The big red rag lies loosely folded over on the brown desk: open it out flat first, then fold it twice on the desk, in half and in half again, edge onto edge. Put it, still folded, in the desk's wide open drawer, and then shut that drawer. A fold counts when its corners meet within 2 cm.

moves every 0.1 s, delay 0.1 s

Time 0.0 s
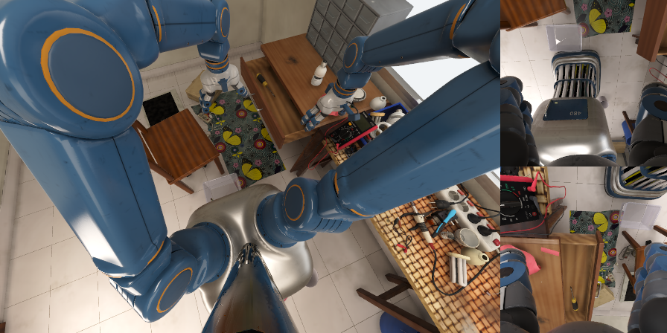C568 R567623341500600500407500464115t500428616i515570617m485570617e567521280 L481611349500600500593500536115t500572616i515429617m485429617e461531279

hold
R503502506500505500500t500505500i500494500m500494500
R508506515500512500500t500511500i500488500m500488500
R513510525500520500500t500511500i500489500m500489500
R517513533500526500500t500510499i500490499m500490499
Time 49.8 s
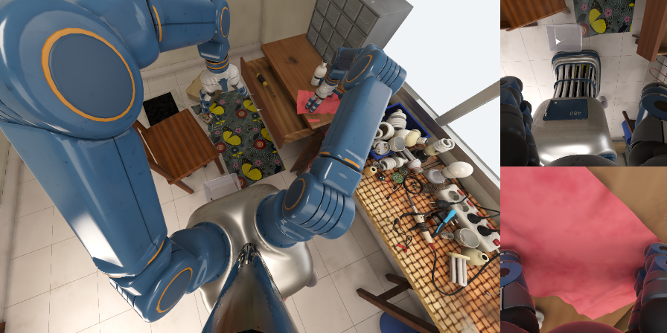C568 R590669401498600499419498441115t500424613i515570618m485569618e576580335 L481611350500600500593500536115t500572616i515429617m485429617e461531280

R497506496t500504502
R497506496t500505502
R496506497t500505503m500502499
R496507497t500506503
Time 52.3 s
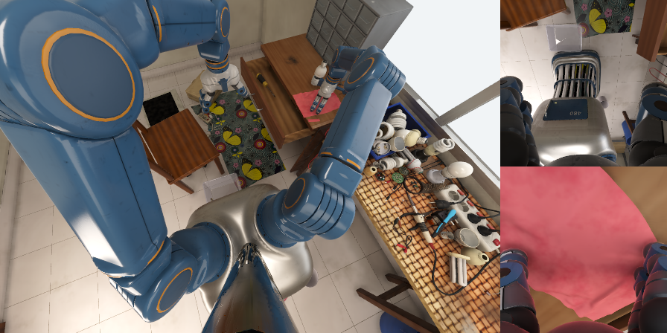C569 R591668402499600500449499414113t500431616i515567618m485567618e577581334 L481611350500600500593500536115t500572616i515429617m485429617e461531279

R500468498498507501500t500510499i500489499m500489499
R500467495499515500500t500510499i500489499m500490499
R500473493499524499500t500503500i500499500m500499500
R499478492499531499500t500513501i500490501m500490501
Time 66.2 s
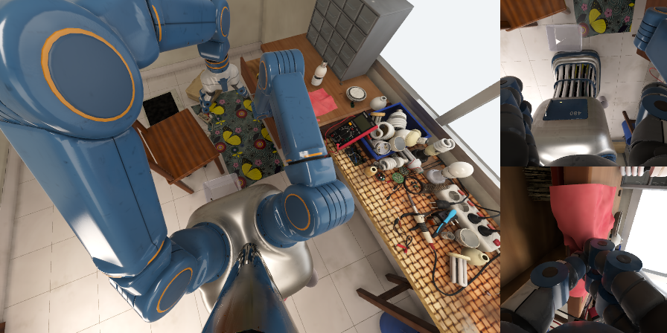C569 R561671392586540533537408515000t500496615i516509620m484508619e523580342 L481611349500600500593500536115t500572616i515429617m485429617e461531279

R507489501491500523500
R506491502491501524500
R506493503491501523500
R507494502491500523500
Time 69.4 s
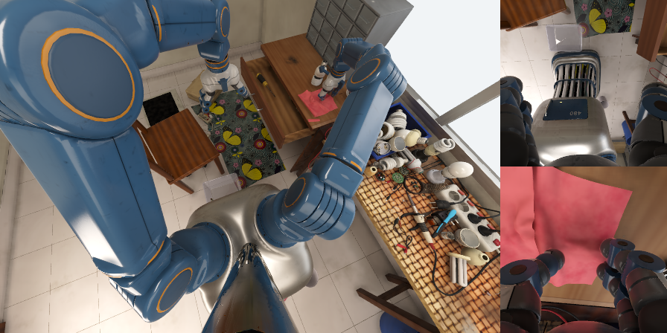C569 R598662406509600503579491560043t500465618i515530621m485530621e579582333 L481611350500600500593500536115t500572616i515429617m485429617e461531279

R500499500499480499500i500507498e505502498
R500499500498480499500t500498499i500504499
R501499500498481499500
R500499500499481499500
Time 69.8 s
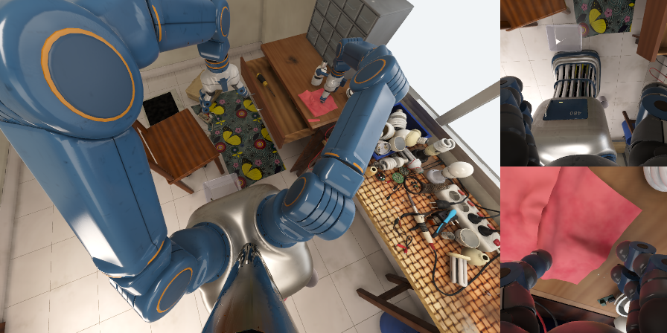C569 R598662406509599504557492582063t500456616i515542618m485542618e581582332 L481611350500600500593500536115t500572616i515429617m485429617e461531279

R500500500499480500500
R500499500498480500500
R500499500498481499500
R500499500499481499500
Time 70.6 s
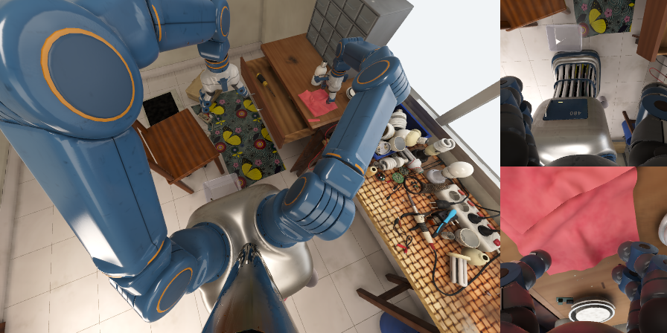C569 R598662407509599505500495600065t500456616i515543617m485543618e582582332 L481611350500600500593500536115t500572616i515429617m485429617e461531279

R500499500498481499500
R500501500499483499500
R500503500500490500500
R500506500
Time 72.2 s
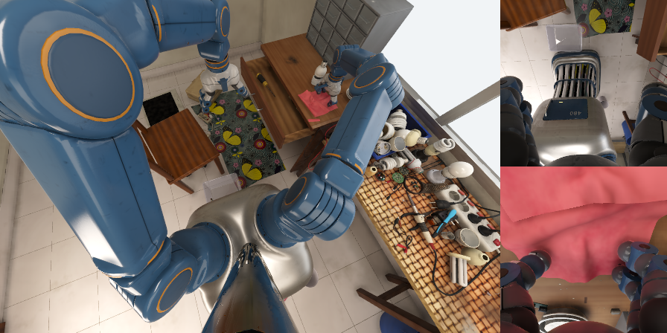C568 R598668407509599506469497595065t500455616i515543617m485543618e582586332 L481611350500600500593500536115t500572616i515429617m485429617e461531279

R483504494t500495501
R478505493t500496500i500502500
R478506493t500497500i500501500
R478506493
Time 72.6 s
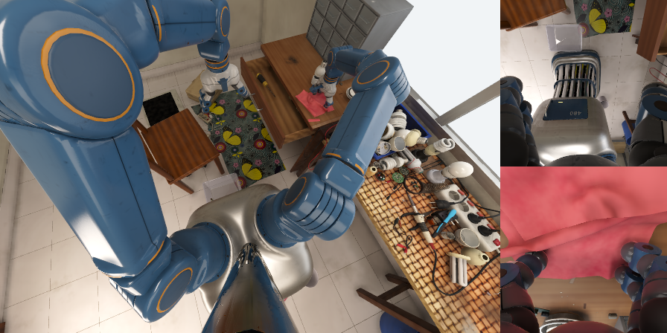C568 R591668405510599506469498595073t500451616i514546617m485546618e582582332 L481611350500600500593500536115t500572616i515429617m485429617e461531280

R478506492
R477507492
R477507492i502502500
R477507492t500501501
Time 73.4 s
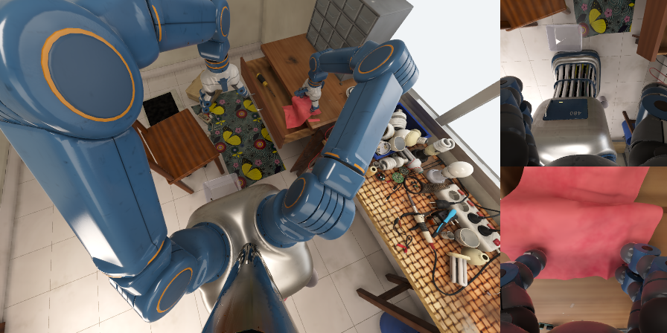C568 R574668400510599506469498595073t500451616i514546617m485546618e578573332 L481611350500600500593500536115t500572616i515429617m485429617e461531280

R493507497t500501500
hold
Ri505502500
hold
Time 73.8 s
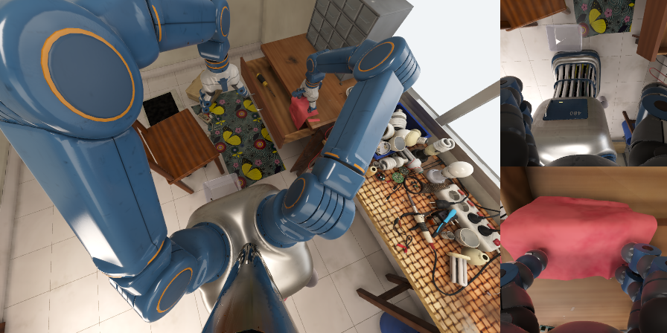C568 R572668399510599506469497595072t500452616i514547618m485546618e577572332 L481611350500600500593500536115t500572616i515429617m485429617e461531280

hold
Rt500501501
hold
hold
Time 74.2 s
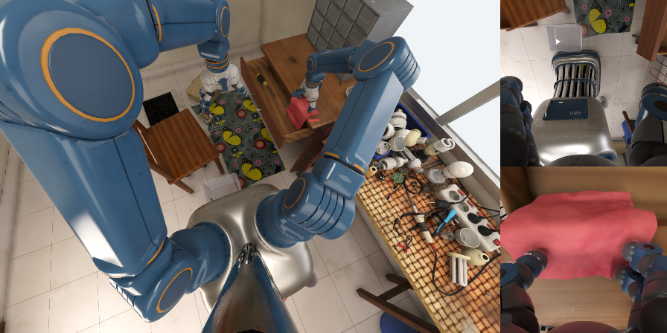C568 R572668399510599506469497595072t500452616i516547617m485546618e577572332 L481611350500600500593500536115t500572616i515429617m485429617e461531280

hold
Ri502501500
hold
R502507500
R509507503
R516506505i501501500
R520505506
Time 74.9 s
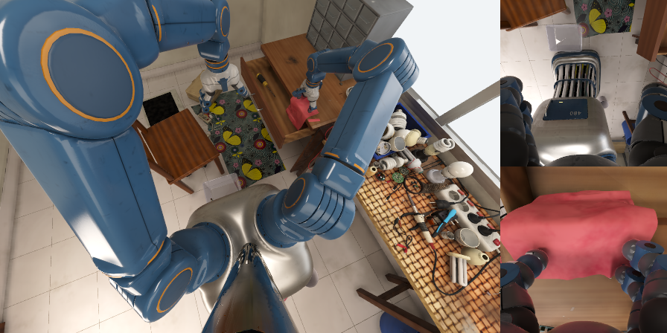C568 R573668399509599505469498595072t500452616i518547617m485546618e578573332 L481611350500600500593500536115t500572616i515429617m485429617e461531280

R521504506i498501501
R520504506
R519503506i497500501
R519503506t500499500
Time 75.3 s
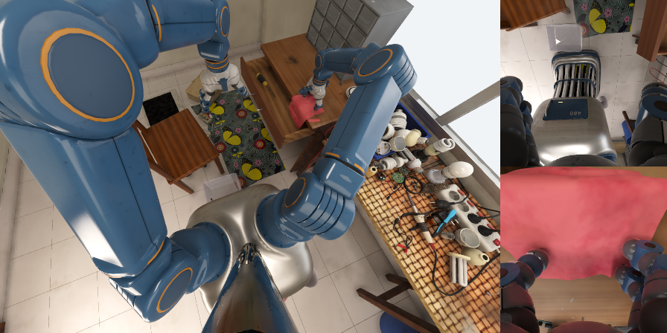C568 R581668402509599505469498595072t500453616i518547617m485546618e579576332 L481611350500600500593500536115t500572616i515429617m485429617e461531280

R520503506i497500500
R520503506
R519503506
R518503506
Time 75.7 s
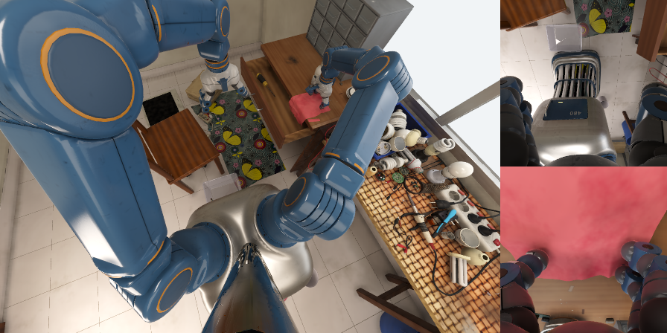C568 R589668405509599505469498595072t500452616i515546618m485546618e581580332 L481611350500600500593500536115t500572616i515429617m485429617e461530280

R519503506t500500499
R519503507
R519503506
R519503506t500499500
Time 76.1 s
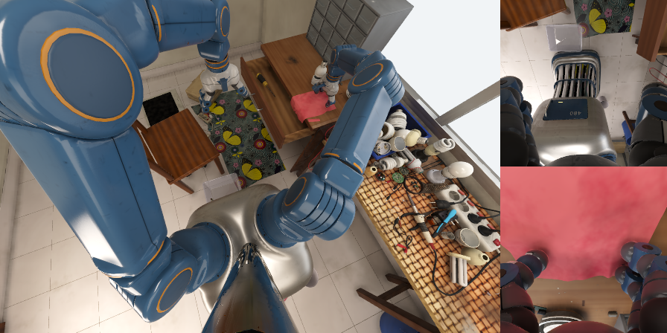C568 R596668408509599506469497595072t500452616i515546618m485546618e581586333 L481611350500600500593500536115t500572616i515429617m485429617e461530279

R515503504i499501500
hold
R503503500
Ri500501500
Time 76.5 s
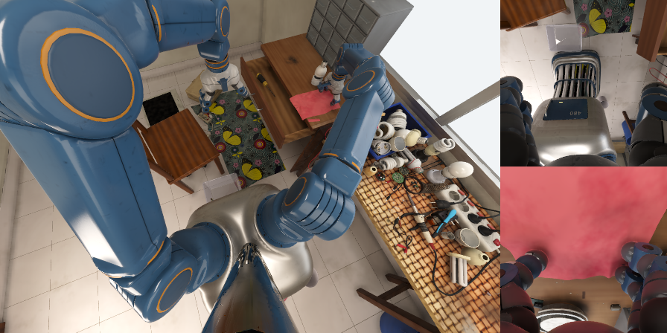C568 R602668409509599506469497595072t500452615i515546617m485546618e580591334 L481611350500600500593500536115t500572616i515429617m485429617e461530279

hold
Rt500499501
R500497500t500501501i500499500
R501492500t500504500i500498500m500498500
R501487500t500506500i500495500m500496500
R500483499t500507499i500494499m500494499
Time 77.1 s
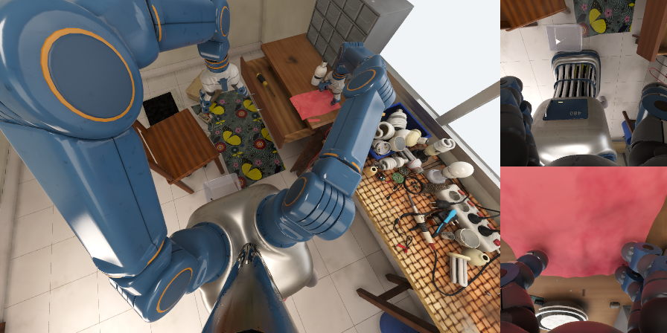C569 R602666409509599506469497595071t500453616i515546617m485546618e580590334 L481611349500600500593500536115t500572616i515429617m485429617e461530279

R498481499t500501500i500498500m500498500
R495478498
R490478496501505500500
R485482494502513500500
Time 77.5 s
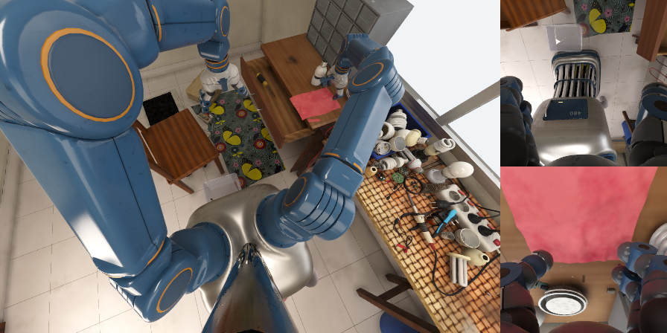C569 R601658409509599506469497595063t500457616i515542617m485543617e581583333 L481611349500600500593500536115t500572616i515429617m485429617e461531279

R481488492503521500500
R479492491504527500500
R478494490505530500500
R477495490505531500500
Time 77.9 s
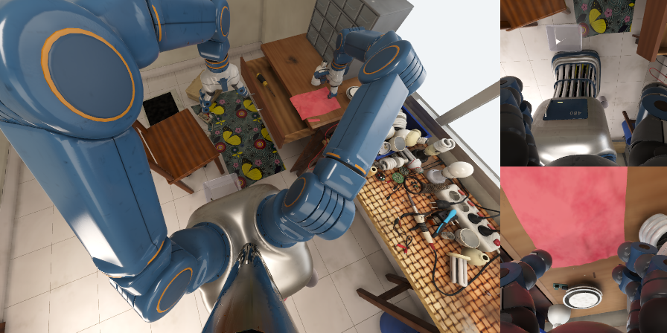C569 R593652406511599507498493600065t500456616i515543617m485543618e580571330 L481611350500600500593500536115t500572616i515429617m485429617e461531279

R477495490504531500500
R477495491504531500500e488483497
R478495491505531499500e488484498
R479496490505530499500
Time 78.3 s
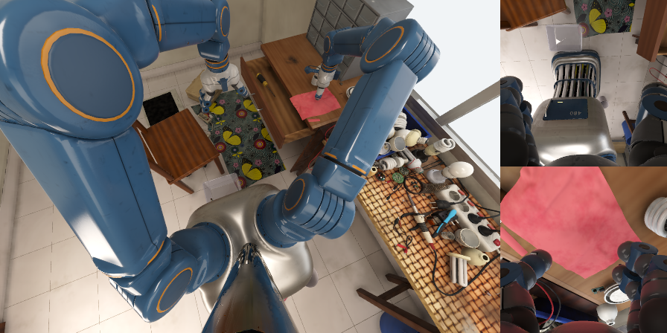C569 R583650402515598508544486589065t500456616i515543617m485543618e574562328 L481611349500600500593500536115t500572616i515429617m485429617e461531279

R480495492504527500500
R483497493503522500500
R489498495503515500500
R495499497501507500500
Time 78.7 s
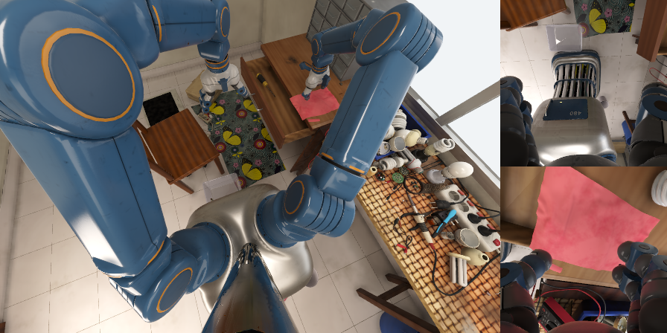C569 R574649398520598507575480563065t500456616i515543617m485543618e568556328 L481611350500600500593500536115t500572616i515429617m485429617e461531279

hold
hold
hold
Re505502499
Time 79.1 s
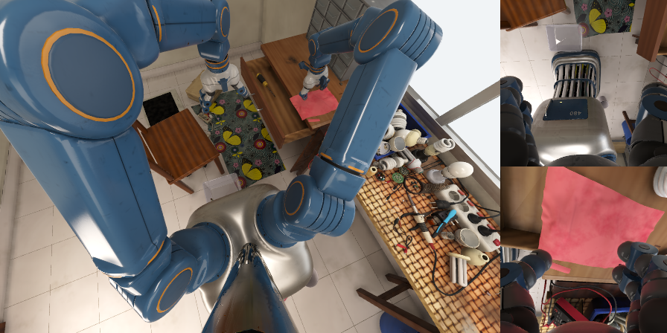C569 R573649397520598507579480558065t500456616i515543617m485543618e567555328 L481611349500600500593500536115t500572616i515429617m485429617e461531279

Re509504498
Rt500501500i500499500m500499500
R495503498503502496500t500507500i500493500m500493500
R487507495507504491500t500512500i500488500m500488500
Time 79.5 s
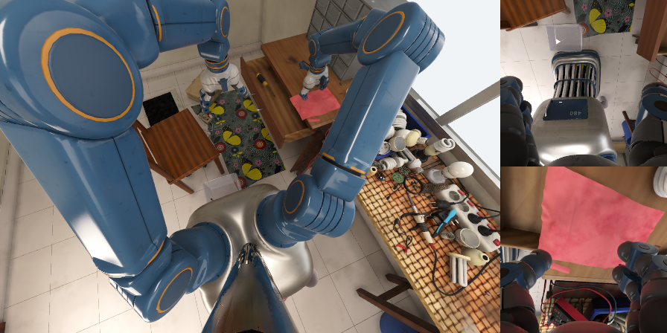C569 R573649397520598507579480558064t500456616i515543617m485543618e570556327 L481611349500600500593500536115t500572616i515429617m485429617e461531279

R479510492510507485500t500512500i500488500m500488500
R475513490512509481500t500501500i500499500m500498500e459493509
R471515489514509479500t500504499i500497499m500496499e453501513
R471516489515510478500t500503500i500496500m500496500
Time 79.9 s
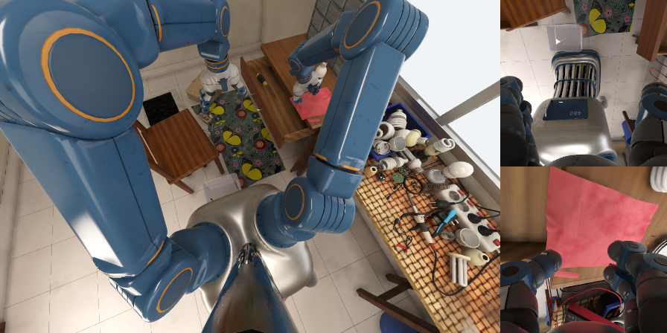C568 R565653394541590517577456546044t500466616i515533617m485533618e557552330 L481611350500600500593500536115t500572616i515429617m485429617e461531279

R476517491515508478500t500502500i500498500m500498500
R482520493513505477500t500503499i500497499m500497499
R488522496512503476500t500502500i500497500m500497500
R493524498512501474500i500499500m500498500
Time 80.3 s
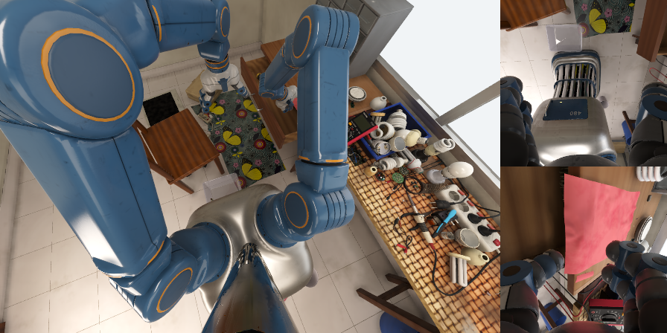C568 R554661390570566528561425526040t500468616i515531617m485531617e535561337 L481611350500600500593500536115t500572616i515429617m485429617e461531279

R499521499509500478500t500499500i500501500m500500501
R504515501506500485500t500501500i500499500m500499500
R510509503503500492500t500503499i500497499m500497499
R513505504501500497500t500501501i500498501m500499500
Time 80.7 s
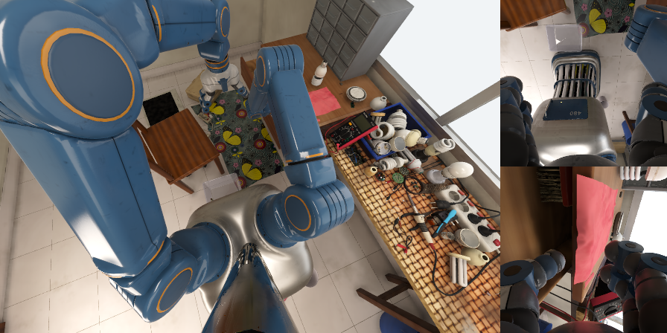C569 R554670390586537534535407513038t500469615i515530617m485529618e519580341 L481611349500600500593500536115t500572616i515429617m485429617e461531279

R514502505t500501500i500499500m500498499
R514501505t500499500m500501500
R509500503t500499500
hold
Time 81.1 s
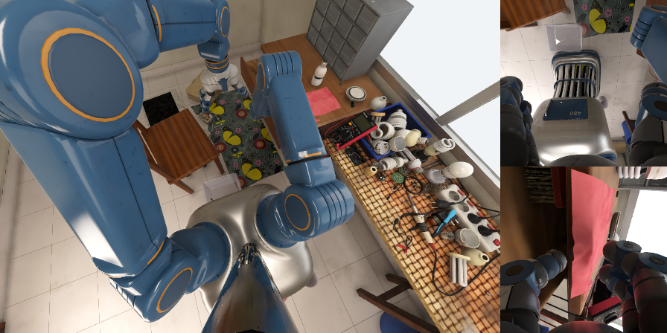C569 R559672392587534534532406512035t500471616i515528617m485528617e521583342 L481611350500600500593500536115t500572616i515429617m485429617e461531279

R501500500
hold
Rt500501500m500499500
Rt500504500i500496500m500496500
hold
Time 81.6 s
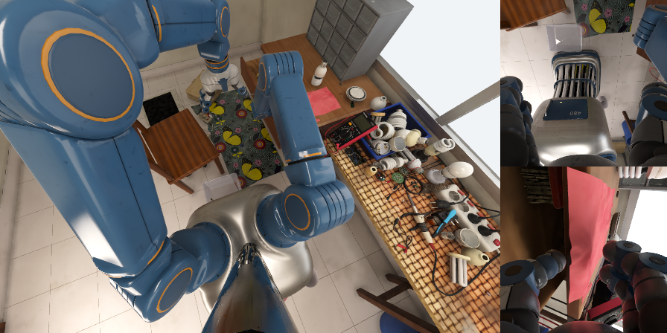C569 R560672393587535534532406513036t500470616i515528617m485528617e521583343 L481611350500600500593500536115t500572616i515429617m485429617e461531279

Rt500504500m500496500
Rt500504500i500496500m500496500
Rt500504500i500496500m500496500
Rt500504500i500496500m500495500
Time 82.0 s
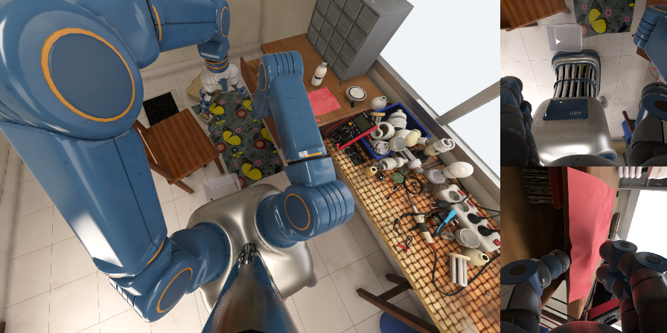C569 R560672393587535534532406513027t500475616i515524617m485524617e521583343 L481611350500600500593500536115t500572616i515429617m485429617e461531279

Rt500505500i500496500m500495500
Rt500505500i500496500m500495500
Rt500505500i500496500m500495500
Rt500505500i500495500m500495500
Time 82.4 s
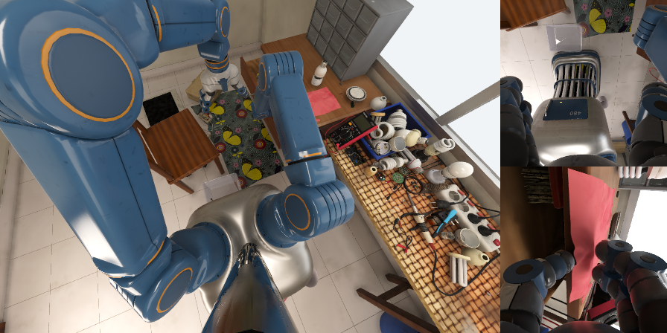C569 R560672393587535534532406513018t500480616i515520617m485519617e521583343 L481611350500600500593500536115t500572616i515429617m485429617e461531279

Rt500505500i500495500m500495500
Rt500505500i500495500m500493502
Rt500505500i500494502m500493502
Rt500505500i500494502m500492500
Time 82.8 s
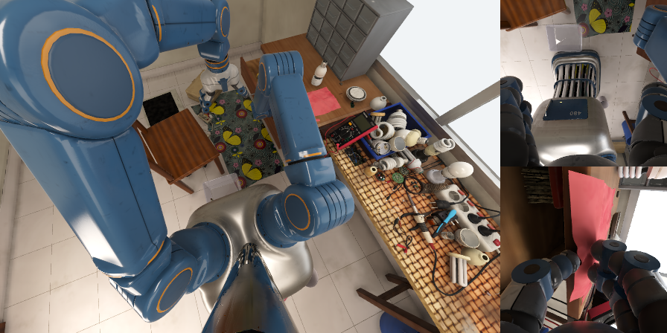C569 R560672393587535534532406513007t500485616i515515618m485515619e521583343 L481611350500600500593500536115t500572616i515429617m485429617e461531279

Rt500505500i500492501
Rt500505500m500495498
Rt500506500
Ri500496498m500498499
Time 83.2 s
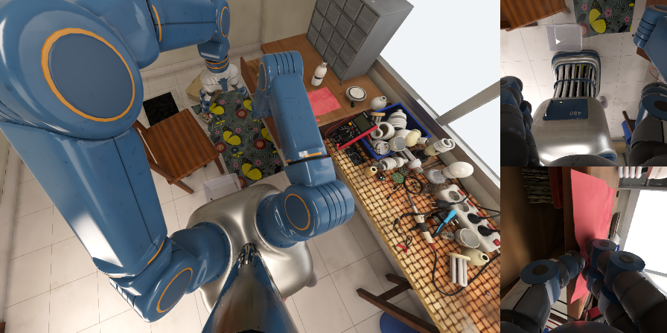C569 R560672393587535534532406513000t500490616i515510620m485508619e521583343 L481611350500600500593500536115t500572616i515429617m485429617e461531279

Rt500504499
hold
Ri500501500m500501500
Rt500506496i500498499m500498499
Rt500509495i499495498m500495498
Rt500509494i499493497m500494497
